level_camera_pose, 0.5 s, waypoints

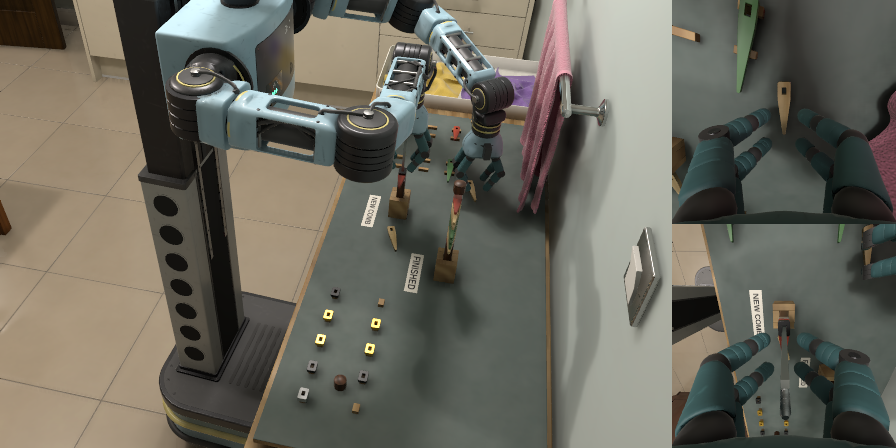R 150 808 1123, 0 100 0, 98 -1 -21, 27, tips 19 -22 131, 19 21 131, -19 19 130, -19 -19 130. L 330 922 1204, 0 100 0, 100 0 4, 27, tips 19 22 131, 19 -21 131, -19 -21 131, -19 21 131. Base. Camera 976, 1 66 75, 100 -2 0
R537702531500600500598499479027t500500500i500500500m500500500r500500500 L582731551500600500600500504027t500500500i500500500m500500500r500500500 B500500500

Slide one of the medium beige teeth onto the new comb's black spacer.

R536701525500600500598500480027m500502501r500499500
